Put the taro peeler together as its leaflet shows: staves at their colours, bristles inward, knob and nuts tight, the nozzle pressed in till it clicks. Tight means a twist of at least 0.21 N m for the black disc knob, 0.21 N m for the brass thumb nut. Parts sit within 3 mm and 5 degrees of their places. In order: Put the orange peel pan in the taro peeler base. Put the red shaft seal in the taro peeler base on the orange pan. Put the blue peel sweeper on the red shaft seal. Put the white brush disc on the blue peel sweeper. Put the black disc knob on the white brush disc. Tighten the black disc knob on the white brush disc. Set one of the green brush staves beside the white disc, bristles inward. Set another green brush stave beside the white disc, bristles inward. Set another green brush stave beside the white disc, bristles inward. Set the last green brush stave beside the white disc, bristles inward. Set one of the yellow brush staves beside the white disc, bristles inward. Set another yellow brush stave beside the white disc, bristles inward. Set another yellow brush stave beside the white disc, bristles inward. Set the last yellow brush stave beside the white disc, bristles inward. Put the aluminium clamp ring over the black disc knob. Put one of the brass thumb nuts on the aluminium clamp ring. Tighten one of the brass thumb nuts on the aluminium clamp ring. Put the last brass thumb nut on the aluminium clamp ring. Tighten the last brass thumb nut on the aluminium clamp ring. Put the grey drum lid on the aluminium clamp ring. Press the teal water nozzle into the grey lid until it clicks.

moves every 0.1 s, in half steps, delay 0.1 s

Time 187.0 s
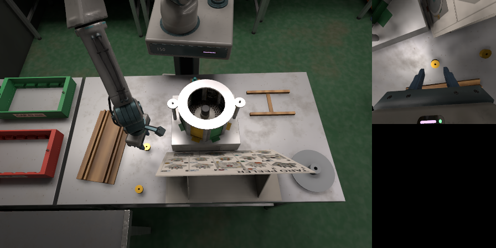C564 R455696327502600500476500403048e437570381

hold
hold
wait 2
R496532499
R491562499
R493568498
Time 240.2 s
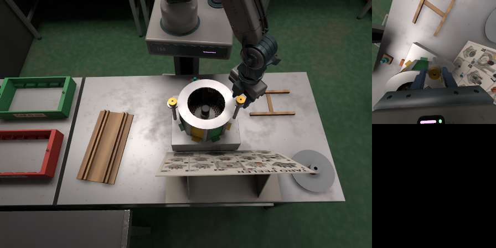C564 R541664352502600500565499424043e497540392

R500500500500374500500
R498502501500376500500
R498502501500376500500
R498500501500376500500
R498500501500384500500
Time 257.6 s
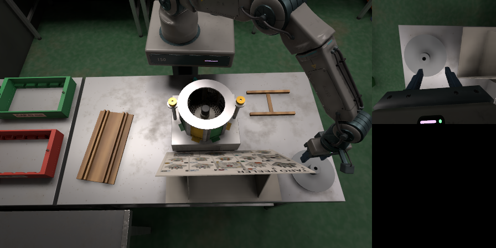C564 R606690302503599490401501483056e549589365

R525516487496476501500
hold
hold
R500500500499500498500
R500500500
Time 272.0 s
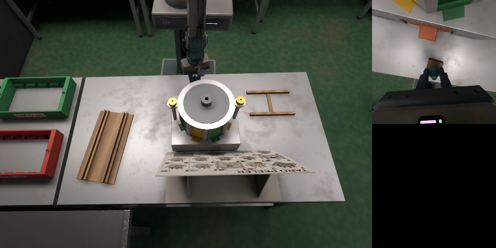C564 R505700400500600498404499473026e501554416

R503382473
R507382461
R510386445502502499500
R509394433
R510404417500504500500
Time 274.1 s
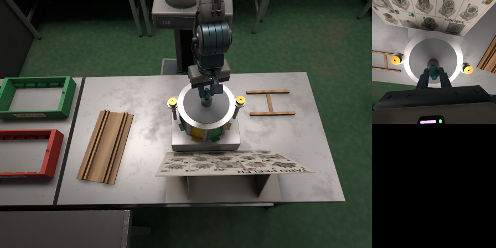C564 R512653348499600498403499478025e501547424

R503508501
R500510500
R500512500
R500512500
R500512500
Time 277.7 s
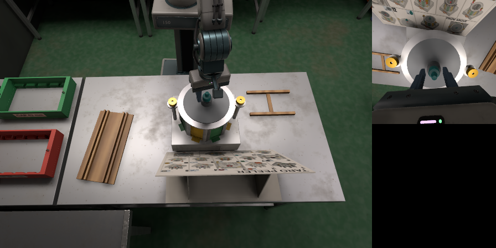C564 R513658348499600498403498478044e502548422

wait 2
R499466503
R498432507502502499526
R495404521
R493404532
R494422541
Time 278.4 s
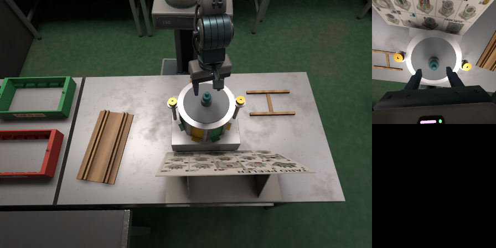C564 R512646350499600499402499478070e501544427

R494450543
R497476527
R499492509
hold
R500502500
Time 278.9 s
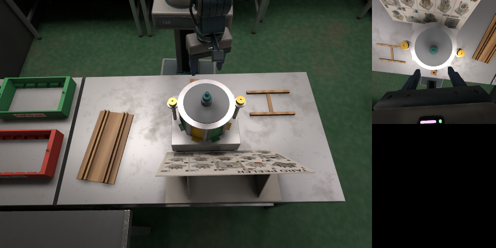C564 R511634358499600498402499478070e499537438

hold
hold
hold
hold
hold
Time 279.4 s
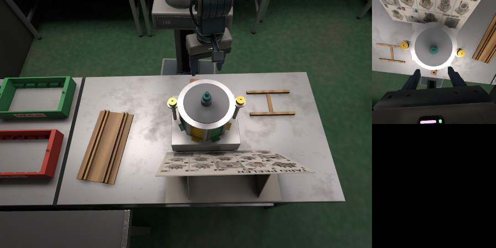C564 R511634358499600499402499478070e499537437

R498500501
hold
hold
hold
hold
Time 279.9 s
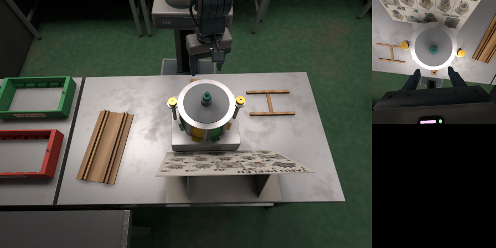C564 R511634358499600499402499478070e499537437

done
